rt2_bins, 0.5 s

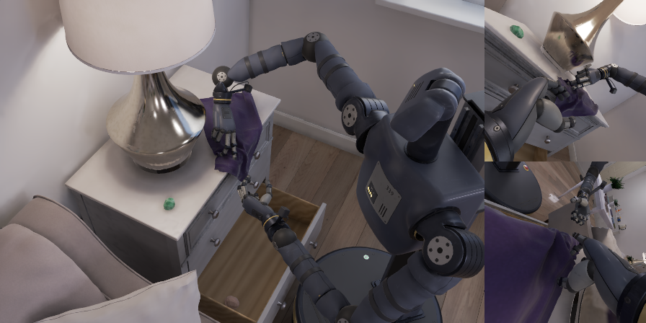R 420 -500 752, 38 2 -93, -13 99 -3, 84, tips 10 21 124, 26 140 101, 4 99 125, -10 40 66, -22 39 59. L 347 -301 750, -41 -91 -3, -91 41 -7, 44, tips 15 -17 124, 24 -77 125, 6 -76 125, -10 -41 66, -22 -39 60. Camera 692 661 2007, -19 -63 -75, -96 28 1

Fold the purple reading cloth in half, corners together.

0 128 128 128 128 128 128 0 124 114 126 128 128 128 128 128 128 128 128 128 128 128 128 128 128 128 128 128 128 137 128 128 128 128 128 128 128 128 128 128 128 128 128 128 128
